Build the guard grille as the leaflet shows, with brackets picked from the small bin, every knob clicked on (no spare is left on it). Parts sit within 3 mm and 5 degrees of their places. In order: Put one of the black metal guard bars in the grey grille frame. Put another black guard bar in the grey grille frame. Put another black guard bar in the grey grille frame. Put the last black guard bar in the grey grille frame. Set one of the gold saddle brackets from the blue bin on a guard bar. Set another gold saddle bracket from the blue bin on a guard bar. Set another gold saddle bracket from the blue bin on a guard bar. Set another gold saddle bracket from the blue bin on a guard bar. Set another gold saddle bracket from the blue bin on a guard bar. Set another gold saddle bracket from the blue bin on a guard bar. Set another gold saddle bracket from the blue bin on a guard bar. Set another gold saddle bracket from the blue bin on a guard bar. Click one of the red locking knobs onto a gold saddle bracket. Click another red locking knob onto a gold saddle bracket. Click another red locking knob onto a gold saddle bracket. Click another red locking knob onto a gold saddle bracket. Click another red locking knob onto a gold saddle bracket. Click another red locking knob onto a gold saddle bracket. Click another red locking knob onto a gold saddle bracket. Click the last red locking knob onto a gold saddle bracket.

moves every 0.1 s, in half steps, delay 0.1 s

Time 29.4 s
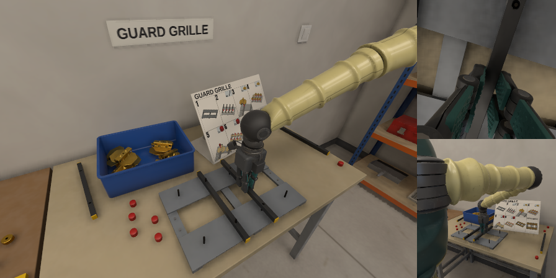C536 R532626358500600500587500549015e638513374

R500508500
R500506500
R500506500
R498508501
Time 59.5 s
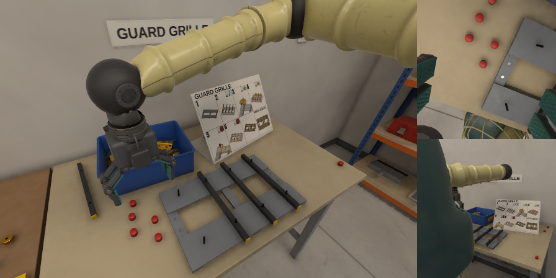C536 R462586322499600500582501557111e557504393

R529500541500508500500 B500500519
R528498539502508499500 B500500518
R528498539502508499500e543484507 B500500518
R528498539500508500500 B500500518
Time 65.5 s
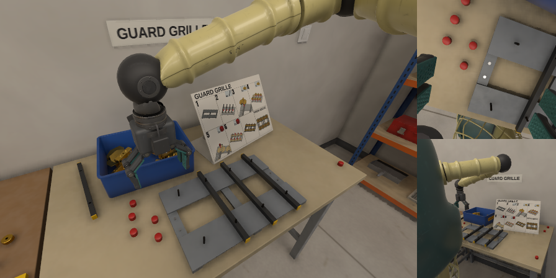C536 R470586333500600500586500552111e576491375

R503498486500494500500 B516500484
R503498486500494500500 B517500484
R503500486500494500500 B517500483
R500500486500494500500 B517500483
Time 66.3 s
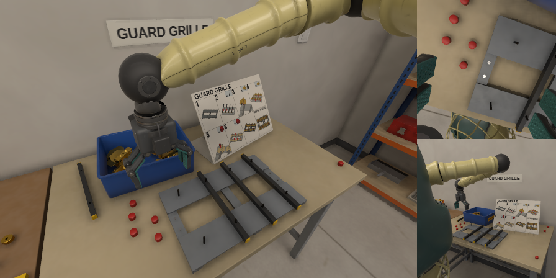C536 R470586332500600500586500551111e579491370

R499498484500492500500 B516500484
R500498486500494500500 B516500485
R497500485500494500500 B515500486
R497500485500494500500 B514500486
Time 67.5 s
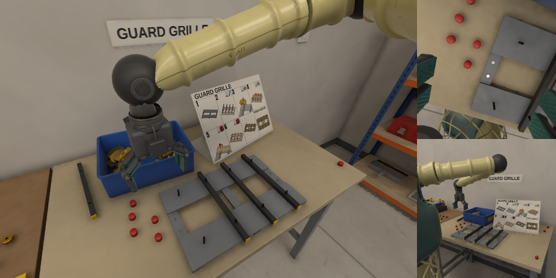C536 R468586330500600500585500553111e577491365

R496500491 B505500495
R495498492500498500500 B504500497
R496498493 B503500498
R496500493500498500500
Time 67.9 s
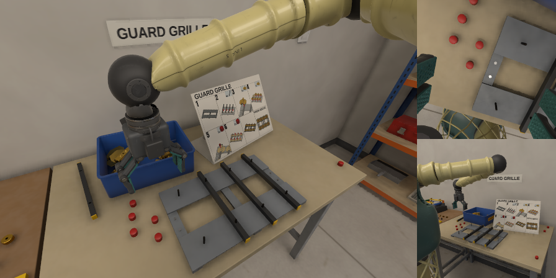C536 R467586329500600500585500553111e576492365

R500500500
R504498507 B500500499
R502498503 B500500498
R498498497 B500500497
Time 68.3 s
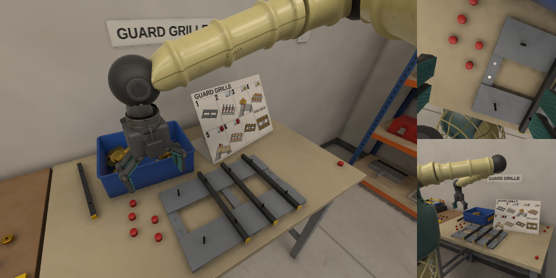C536 R468586330500600500584500554111e577492365

R496500493 B500500495
R494500494 B500500494
R493498493 B500500493
R489498491500498500500 B500500491
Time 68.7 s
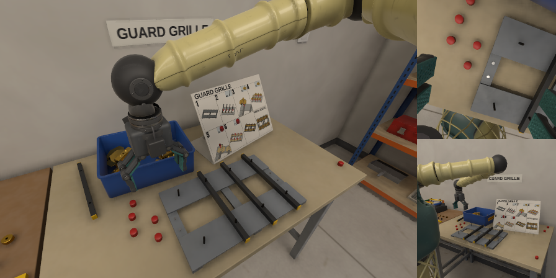C536 R469586331500600500585500552111e578492366

R487500487500496500500 B500500490
R484500487500496500500 B500500489
R482498483500496500500 B500500488
R479498483500496500500 B500500487
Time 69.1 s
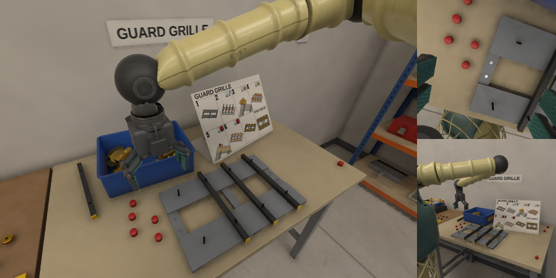C536 R470586332500600500586500552111e579493367

R478498481501494502500 B500500486
R477500479501494502500 B500500485
R473500477500494500500 B500500484
R470498477500494500500e459502510 B500500482
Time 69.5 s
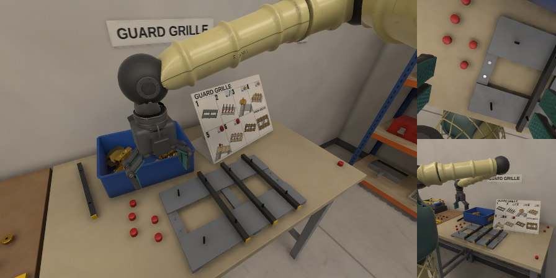C536 R470586332500600500586500551111e580495369

R469498475500494500500 B500500481
R470500472500494500500 B500500481
R466500470500492500500 B500500481
R463500469500492500500 B500500480
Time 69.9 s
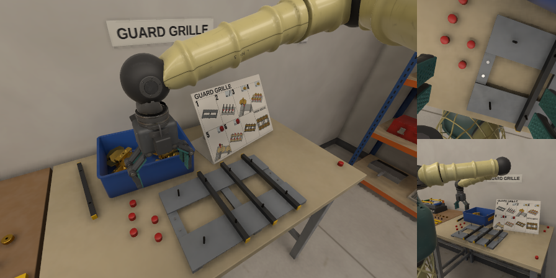C536 R471586333500600501586500551111e580496372

R461498470500492500500 B500500479
R460498469500492500500 B500500478
R461498466498492501500 B500500478
R460500464498492501500 B500500477
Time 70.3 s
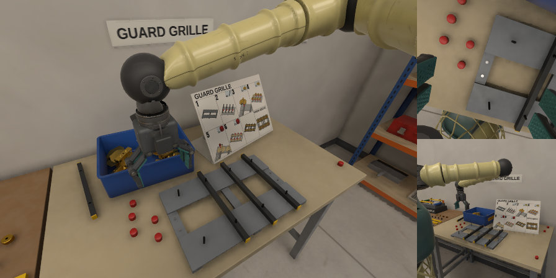C536 R472586333500600500586500550111e581499374

R458500465500490500500 B500500476
R456500466500490500500 B500500476
R455500465501490502500 B500500476
R455498460501490502500 B500500476
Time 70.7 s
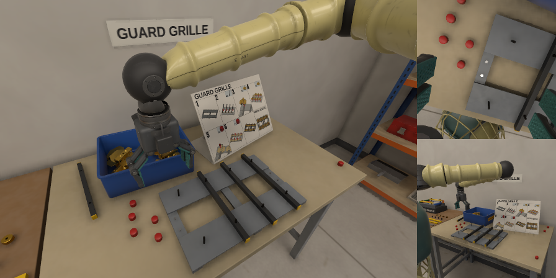C536 R472586334500600500586500551111e581502377

R455498460500490500500 B500500475
R453498461500490500500 B500500475
R451500463500490500500 B500500475
R453500461500490500500 B500500475
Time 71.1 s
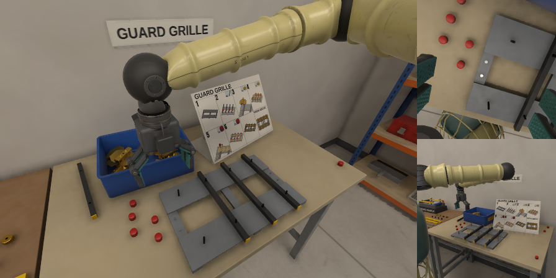C536 R472586334500600500586500551111e581505379

R452498460500490500500 B500500475
R452498460500490500500 B500500475
R452500460500490500500 B500500475
R453500461500490500500 B500500475
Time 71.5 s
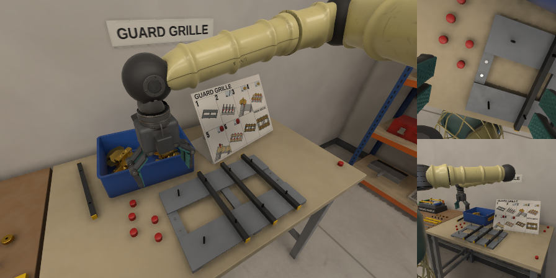C536 R472586333500600500586499551111e580507381

R453498461498490501500 B500500476
R453498461499490503500 B500500477
R453500461501490502500 B500500477
R453500461500490500500 B500500477
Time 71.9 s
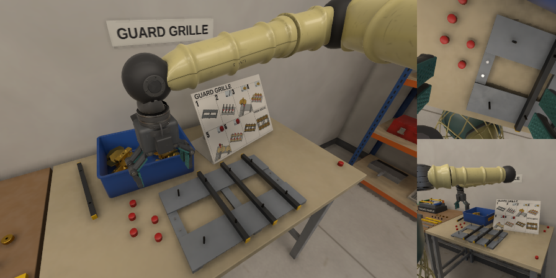C536 R471586333500600500586500551111e580509382

R456498462500492500500 B500500477
R457498464500492500500e443512501 B500500478
R457500464500490500500 B500500479
R458500465500490500500 B500500479
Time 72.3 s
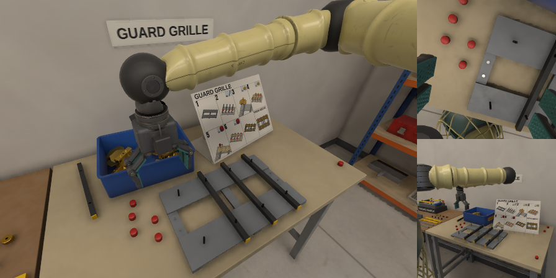C536 R471586332500600500586500551111e579511383

R459498467501492502500 B500500480
R462498468500492500500 B500500481
R461498466500492500500 B500500482
R462500468500492500500 B500500483
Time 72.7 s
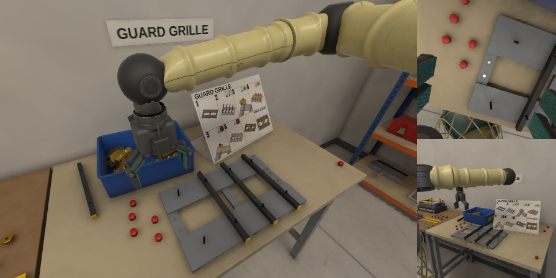C536 R470586332500600500586500552111e578513383

R464500471500492500500e457514500 B500500484
R468498473499492503500 B500500484
R471500474500494500500 B500500485
R472500475500494500500 B500500487
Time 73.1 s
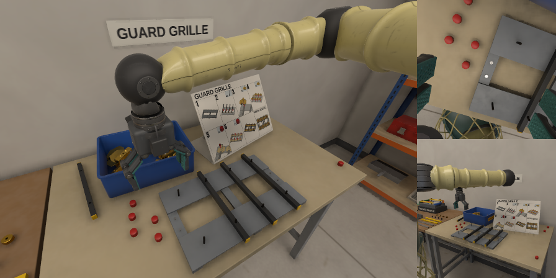C536 R470586331500600500585500552111e577515383

R469500475500494500500 B500500488
R473500477500494500500 B500500489
R477498479 B500500490
R479498483501496502500 B500500491
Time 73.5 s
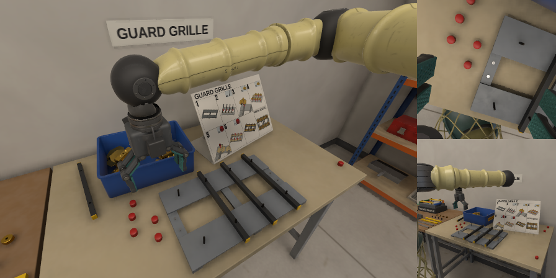C536 R468586330500600500585500553111e576516382

R479498483501496502500 B500500492
R483500485500496500500 B500500494
R486498485500496500500 B500500495
R487498487 B500500496
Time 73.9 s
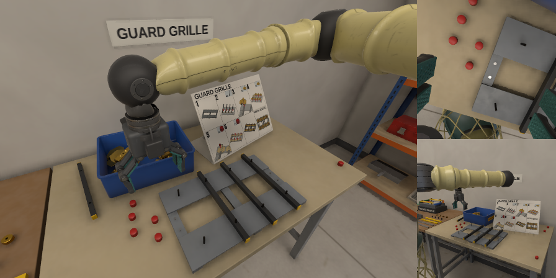C536 R467586329500600500584500554111e574516382

R489500491500498500500 B500500497
R493500493
R494500494500498500500
R496498493
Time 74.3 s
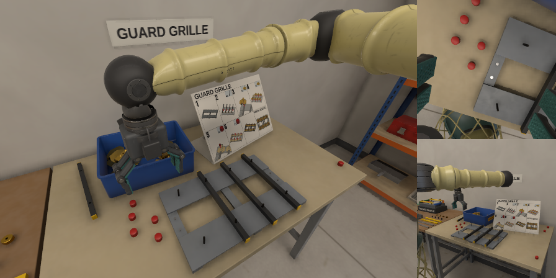C536 R466586329500600500584500554111e573516382

R497500495
hold
hold
hold
R493500500e496512501
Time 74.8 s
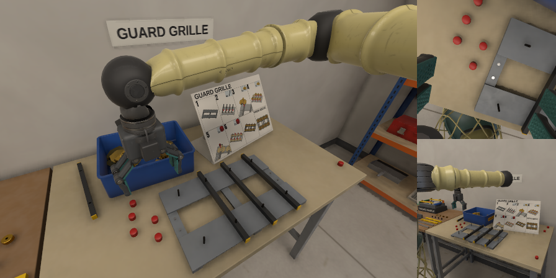C536 R465586328500600500584500554111e572516382

R483502504
R468504509
R451504513
R434512517500498500500
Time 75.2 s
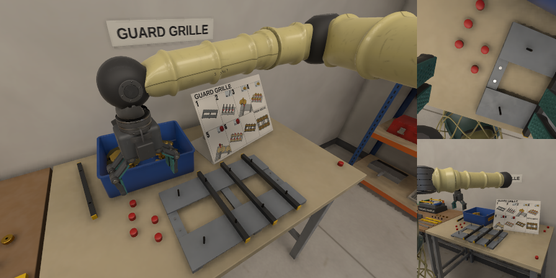C536 R460587330500600500584500554111e567518382

R420514524e437514489
R413514528
R413516528501498502500
R414516526
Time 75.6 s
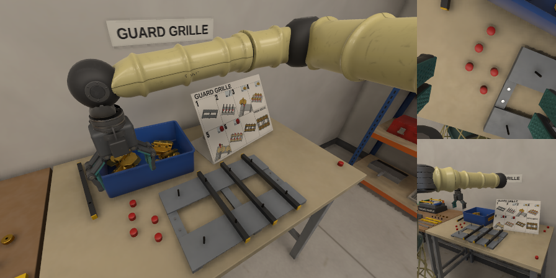C536 R443590335501600500583500555111e552520379

R413516524501498502500
R411516525e430516477
R412516527503498501500
R413516528
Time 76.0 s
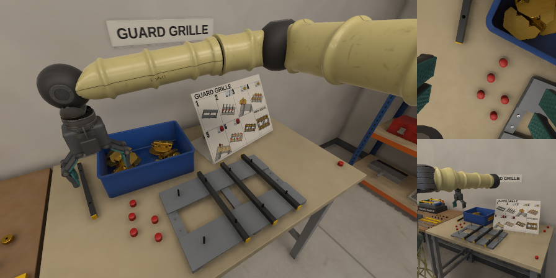C536 R424593341501600499582500557111e536523374

R418514528
R431510522501498502500
R444506517e457510478
R463504513
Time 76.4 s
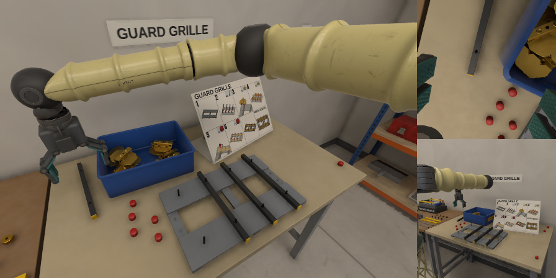C536 R406596347501600500582499558111e523524368

R478504507
hold
hold
R502498499501500502500
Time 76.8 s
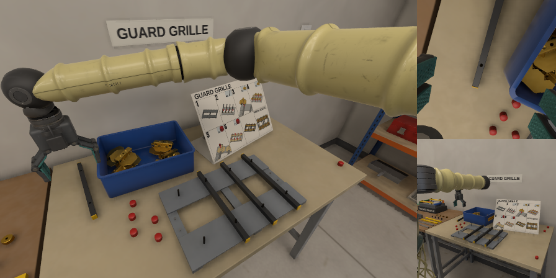C536 R403597348501600500581499558111e521524367

R500500500
hold
hold
R497500502500500500497
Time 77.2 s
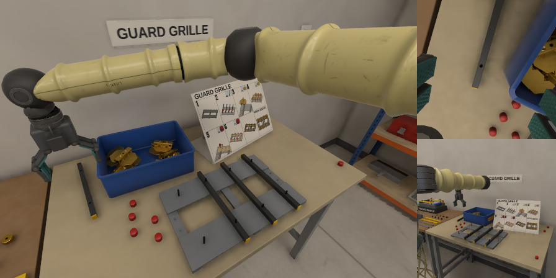C536 R403597348500600500581500558111e521524367

R493500507500500500484
R485502514
R480506520500500500473
R474508526
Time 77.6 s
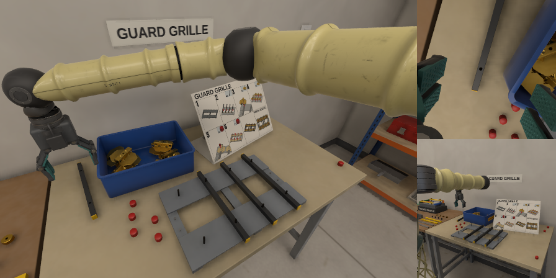C536 R401597351500600500581500558092e519524365

R469508533500498500466
R464510536
R464514536501500502475
R469524530501500502500
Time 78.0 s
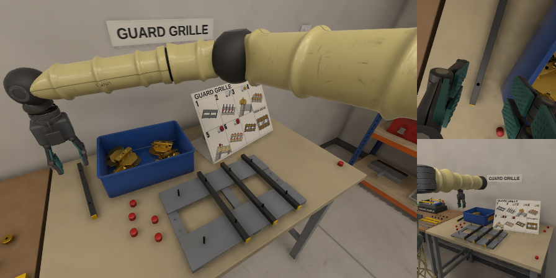C536 R393600359500600499581500559040e512526361

R478536524
R487554513e485532484
R496566505
R502570499
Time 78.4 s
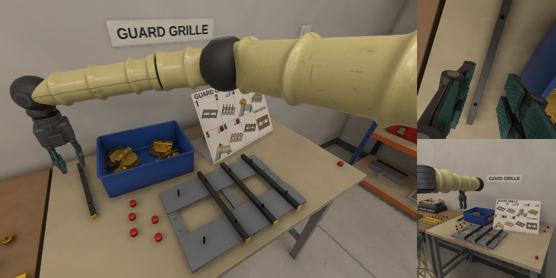C536 R390609363500600499581500559038e508531357

R502564499
R503556498501500502503
R502544496501500502503
R501526497500500500503
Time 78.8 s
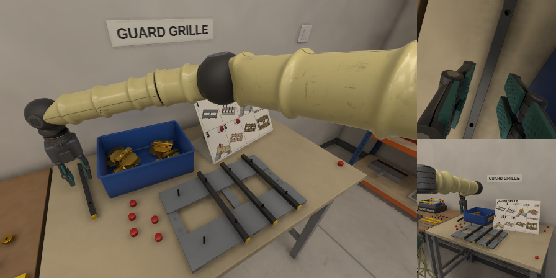C536 R390624362500600500581500559038e507537355

R502516499500500500503
R500506500500500500497
hold
hold
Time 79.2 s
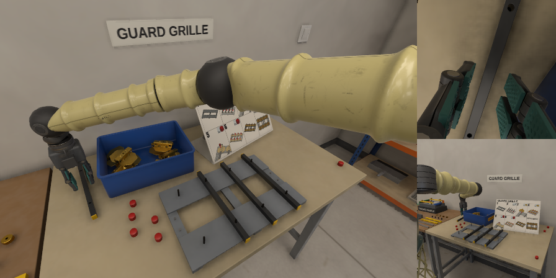C536 R390626363500600500581500559036e507538355

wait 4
R500502500
R500506500500500500503
R499514498500500500503
R499518498500500500496
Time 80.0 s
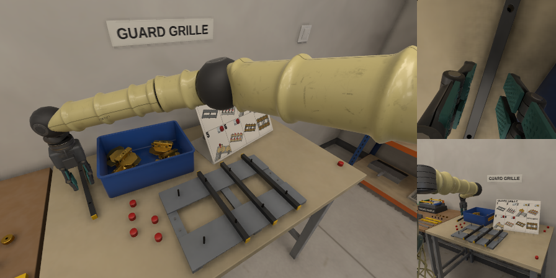C536 R390627363500600500581500559039e506539354

R500522500
R501522502
R502516499
R501510497
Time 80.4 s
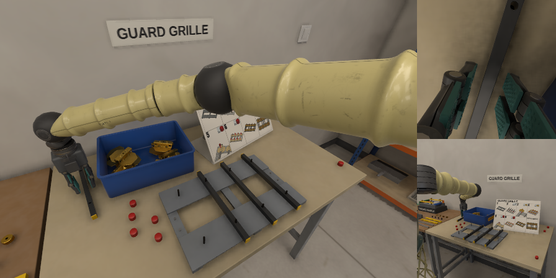C536 R390632363500600499581500559035e505541353

hold
hold
hold
hold
hold
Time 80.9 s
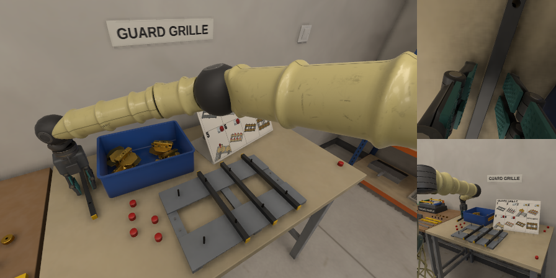C536 R390633363500600500581500559035e505541353

hold
R502498499
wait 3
R499498498500500500465
hold
